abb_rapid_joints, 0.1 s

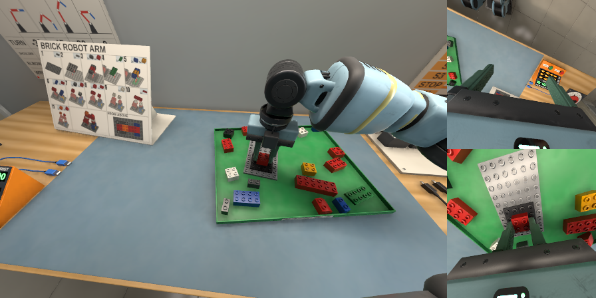R joints 128 36 -83 104 93 -97 -91, 519 -148 41, 0 0 -100, -34 -94 0, 30. L joints 50 136 21 109 -35 101 -151, 333 350 319, 0 0 -100, 0 100 0, 110. Torso joints 243. Base. Head -5 45. Camera 244 -7 363, 70 -6 -71, -9 -100 0
T_ROB_R: MoveAbsJ [128.0,35.5,-82.7,104.0,92.7,-97.4,-91.1], vmax, fine, tool0;
T_ROB_R: g_MoveTo 30.5;
T_ROB_L: MoveAbsJ [49.7,135.9,20.6,109.2,-34.6,101.1,-151.4], vmax, fine, tool0;
T_ROB_L: g_MoveTo 110.0;
Set_torso [243.2];
Set_base [0.0,0.0,0.0];
Set_head [-5.2,45.2];

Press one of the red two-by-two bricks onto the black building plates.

T_ROB_R: MoveAbsJ [127.9,35.8,-84.0,104.0,92.4,-96.1,-91.5], vmax, fine, tool0;
T_ROB_R: g_MoveTo 0.0;
T_ROB_L: MoveAbsJ [49.5,135.9,20.6,109.2,-34.6,101.0,-151.4], vmax, fine, tool0;
Set_base [0.1,0.1,0.0];
